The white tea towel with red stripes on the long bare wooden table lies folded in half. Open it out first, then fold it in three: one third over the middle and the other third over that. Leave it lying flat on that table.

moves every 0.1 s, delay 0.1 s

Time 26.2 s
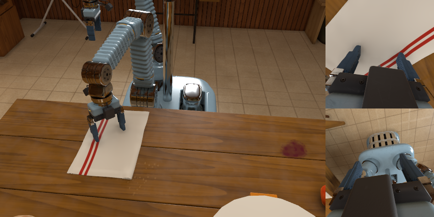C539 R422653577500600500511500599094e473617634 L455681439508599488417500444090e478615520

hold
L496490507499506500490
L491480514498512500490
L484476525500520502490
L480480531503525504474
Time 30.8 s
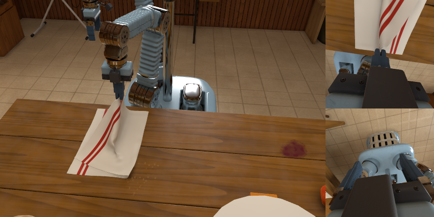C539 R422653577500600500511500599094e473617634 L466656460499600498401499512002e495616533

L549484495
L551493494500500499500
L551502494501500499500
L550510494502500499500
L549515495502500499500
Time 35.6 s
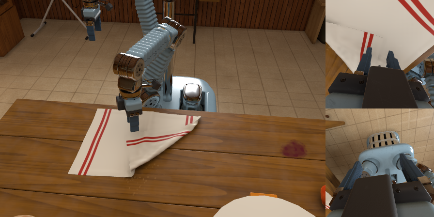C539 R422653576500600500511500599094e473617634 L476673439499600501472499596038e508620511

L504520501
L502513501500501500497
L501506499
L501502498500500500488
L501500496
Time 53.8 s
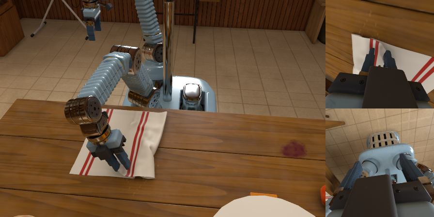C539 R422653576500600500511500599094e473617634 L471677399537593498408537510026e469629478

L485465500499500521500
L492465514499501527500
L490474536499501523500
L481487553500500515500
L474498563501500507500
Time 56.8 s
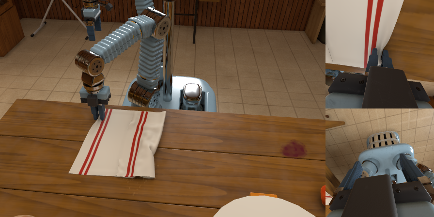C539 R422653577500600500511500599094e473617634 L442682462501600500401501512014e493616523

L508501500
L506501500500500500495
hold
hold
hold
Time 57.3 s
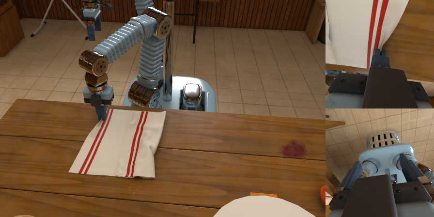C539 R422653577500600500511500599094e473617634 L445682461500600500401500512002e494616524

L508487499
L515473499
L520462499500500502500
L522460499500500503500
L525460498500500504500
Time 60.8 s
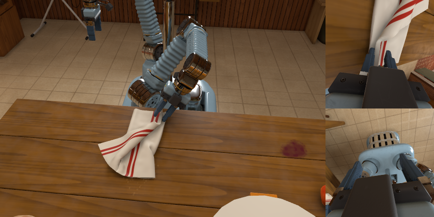C539 R422653577500600500511500599094e473617634 L498677457447584488416449516026e530633543

L519473499505500477500
L505472499506500472504
L487474495506504470500
L473478489506508472500
L459487480504515479500
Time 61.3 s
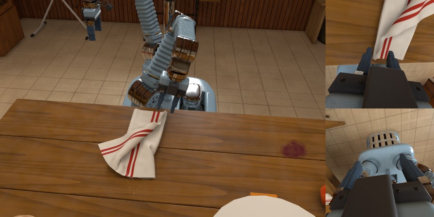C539 R422653577500600500511500599094e473617634 L502665456480598495403481514038e516624537

L450495474502519488500
L445501470501523495500
L444504469500523498500
L443505468500524500500
L443505469499524501500
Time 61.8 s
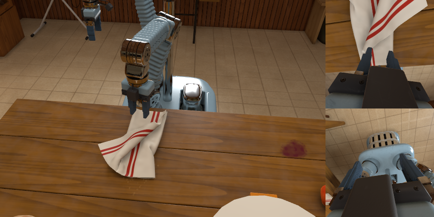C539 R422653576500600500511500599094e473617634 L479663443501600501410500543038e503618517

L444505469500524501500
L447504471499522501500
L464503480499515501500
hold
hold
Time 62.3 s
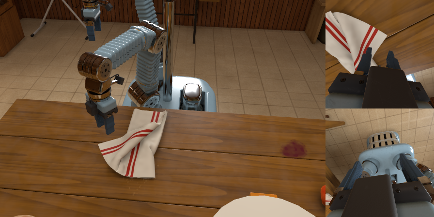C539 R422654576500600500511500599094e473617634 L453666429501600501431500572038e489619499

hold
hold
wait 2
L502497501
hold
hold
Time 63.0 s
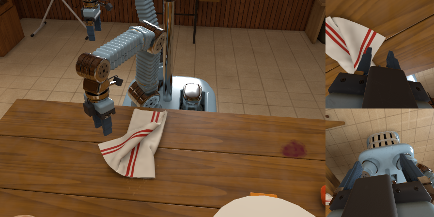C539 R422653576500600500511500599094e473617634 L453666429500600500432500573038e489619499

hold
L501514500500505500500
L502530500500510500500
L502536501500511500500
L502529502500509500500
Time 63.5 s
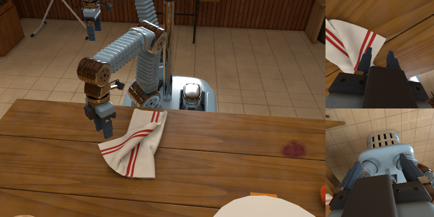C539 R422653576500600500511500599094e473617634 L453670429500600500435500576038e490619499

L502521502
L501514501500503500497
L501507500
L502502498
L503502497501500500488
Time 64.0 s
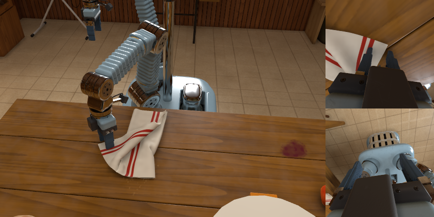C539 R422653577500600500511500599094e473617634 L454682429501600500443501583036e491619499

L504502495501500500477
L504502496
L504502496501500501493
L505502494500500500494
L505502494
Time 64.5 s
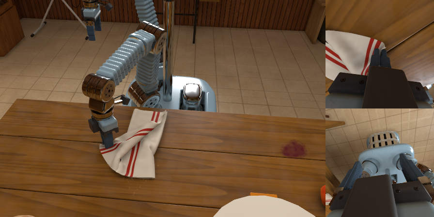C539 R422654577500600500511500599094e473617634 L455682427500600500444501583006e490619498

L504502496500499500495
hold
hold
hold
L509487494501495500500
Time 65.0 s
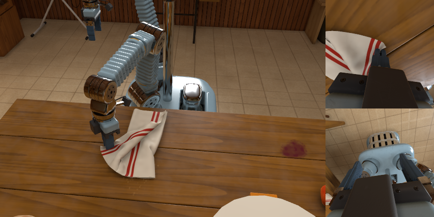C539 R422653577500600500511500599094e473617634 L456682425500600500443500582002e489619498

L516473488501489500500
L523462483501484502500
L526461481501481504500
L530464478501478507500
L532471475502476509500
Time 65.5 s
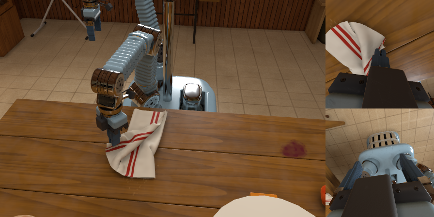C539 R422653576500600500511500599094e473617634 L464670419497600501429497570002e486620495

L532487475503476512500
L531503475503477514500
L532516476503477514500
L532523476503477512500
L530527477503478508500
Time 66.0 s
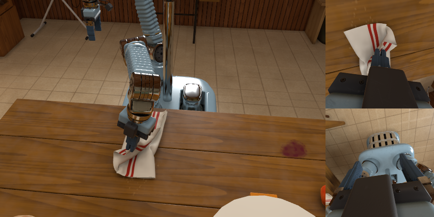C539 R422653576500600500511500599094e473617634 L478667407477597502410478538002e476625482

L528527479503481505500
L519517486502488502500
L510506493500495501524
L504499498
L503498499
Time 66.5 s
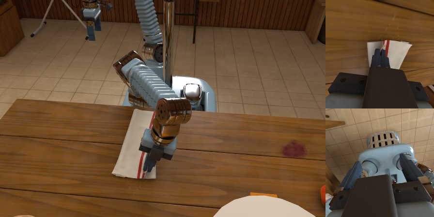C539 R422653576500600500511500599094e473617634 L489677398468595499406469513007e474634470

hold
hold
hold
hold
hold
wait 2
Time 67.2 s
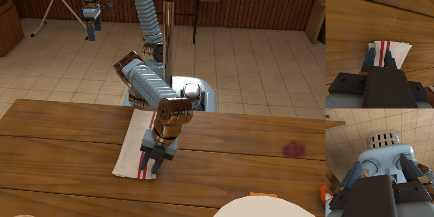C539 R422653576500600500511500599094e473617634 L490677397468595498406469513026e474634470

hold
L500499501
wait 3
L508487494500500496504
L515476489500500491511
L512467492499499483500
L503463502497499478508
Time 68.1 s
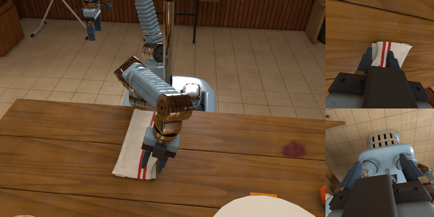C539 R422653576500600500511500599094e473617634 L493672395476597498404476513037e475637466

L496457518495499480500
L497456532494499486508
L500459543494499493500
L501464546494499497506e551465567
L501467547494500499500
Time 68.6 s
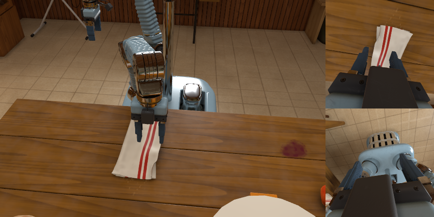C539 R422653577500600500511500599094e473617634 L492652407500599489401502511059e477625483

L500466545494499498500
L499476531
hold
L499498503
hold
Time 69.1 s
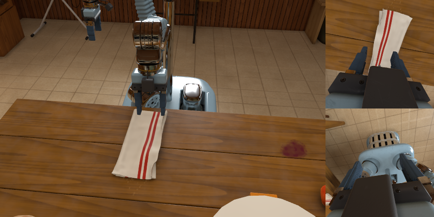C539 R422653576500600500511500599094e473617634 L492642421502598483401504510059e495618504

hold
hold
hold
hold
hold
hold
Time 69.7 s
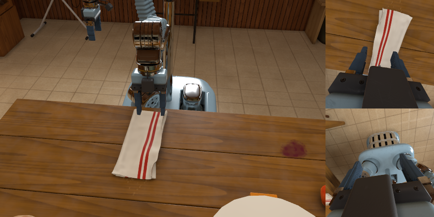C539 R422653576500600500511500599094e473617634 L492642421502599483401504510059e494618503

hold
hold
hold
hold
hold
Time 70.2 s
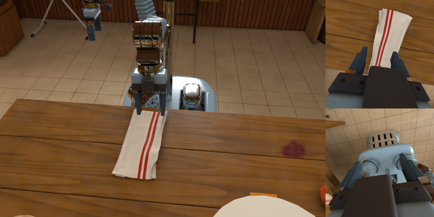C539 R422653576500600500511500599094e473617634 L492642421502599483401504510059e494618503

hold
hold
hold
hold
hold
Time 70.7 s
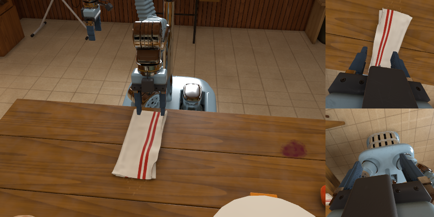C539 R422653576500600500511500599094e473617634 L492642421502599483401504510059e494618503

done
